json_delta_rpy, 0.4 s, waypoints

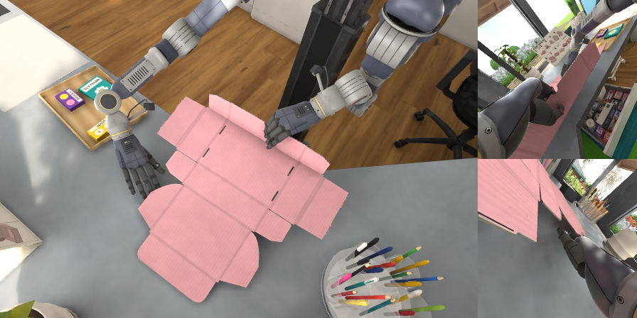R 624 -141 733, 6 19 -98, 30 94 20, 29, tips 55 104 74, 27 143 97, 4 153 102, -18 145 97, -40 123 85. L 345 104 908, 26 -15 -95, -83 47 -30, 0, tips 20 -45 121, 22 -61 126, 7 -50 125, -13 -66 119, -28 -86 110. Base. Camera 807 282 1554, -45 -26 -86, -65 75 11

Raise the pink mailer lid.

{"right": {"position": {"x": 5.9, "y": 26.5, "z": -1.4}, "rotation": {"roll": 1.1, "pitch": -0.7, "yaw": 0.4}, "thumb": {"thumb_x": -0.2, "thumb_y": -0.2, "thumb_z": 0.3}, "index": {"index_x": 0.0, "index_y": -0.2, "index_z": 0.4}, "middle": {"middle_x": 0.4, "middle_y": -0.5, "middle_z": 0.5}, "ring": {"ring_x": 0.2, "ring_y": -0.1, "ring_z": 0.0}, "little": {"little_x": 0.0, "little_y": 0.1, "little_z": 0.1}}, "left": {"position": {"x": 0.2, "y": -0.7, "z": -1.6}, "rotation": {"roll": -0.2, "pitch": -0.2, "yaw": -0.7}, "thumb": {"thumb_x": -2.9, "thumb_y": -16.4, "thumb_z": -7.7}, "index": {"index_x": -0.3, "index_y": 7.4, "index_z": -2.2}, "middle": {"middle_x": -1.9, "middle_y": 11.1, "middle_z": -6.2}, "ring": {"ring_x": 0.7, "ring_y": 0.0, "ring_z": -0.4}, "little": {"little_x": 0.1, "little_y": -0.7, "little_z": 0.0}}, "base": {"forward": -0.1, "left": 0.1, "turn_left": 0.0}}
